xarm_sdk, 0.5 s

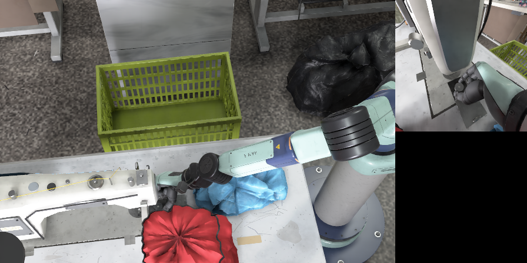R 708 148 2, 37 44 -82, 71 -71 -5, 13, tips 15 27 124, 15 65 125, 7 45 63, -10 42 56, -22 41 51. Camera 645 670 1338, -5 -49 -87, -99 11 -1
arm.set_servo_cartesian([708.1, 148.4, 1.7, -176.3, -34.9, 42.9])
arm.set_gripper_position(118)
arm.move_thumb(15.2, 26.7, 124.5)
arm.move_index(15.2, 65.1, 125.4)
arm.move_middle(6.7, 44.9, 62.9)
arm.move_ring(-10.4, 42.3, 56.1)
arm.move_little(-21.8, 41.5, 51.2)

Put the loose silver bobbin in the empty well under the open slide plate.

arm.set_servo_cartesian([707.2, 147.4, 6.1, -176.3, -34.9, 42.9])
arm.set_gripper_position(170)
arm.move_thumb(14.7, 22.3, 124.2)
arm.move_index(15.6, 69.5, 125.2)
arm.move_middle(6.7, 44.9, 62.8)
arm.move_ring(-10.6, 42.5, 55.7)
arm.move_little(-21.1, 40.6, 52.0)
